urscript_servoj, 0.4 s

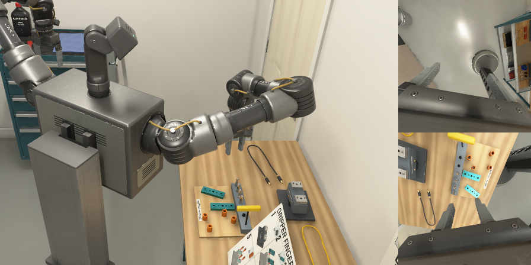R joints 115 45 -117 127 -73 9 -71, 431 -302 274, 0 0 -100, -87 50 0, 48. L joints 1 137 -7 116 -60 38 124, 346 530 445, 0 0 -100, 0 -100 0, 110. Torso joints 926. Base. Camera -740 -729 1201, 74 37 -57, 48 -87 6
servoj([2.0110, 0.7911, -2.0346, 2.2147, -1.2764, 0.1570, -1.2440]) # right
rq_move(145) # right
servoj([0.0105, 2.3871, -0.1214, 2.0302, -1.0525, 0.6702, 2.1573]) # left
rq_move(0) # left
set_torso([0.926])
set_base([0.000, 0.000, 0.0000])

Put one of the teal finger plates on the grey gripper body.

servoj([1.9429, 0.7554, -2.0618, 2.2001, -1.2317, 0.0824, -0.9025]) # right
servoj([0.0062, 2.3857, -0.1208, 2.0286, -1.0510, 0.6681, 2.1577]) # left
set_torso([0.927])
set_base([0.000, 0.000, -0.0003])
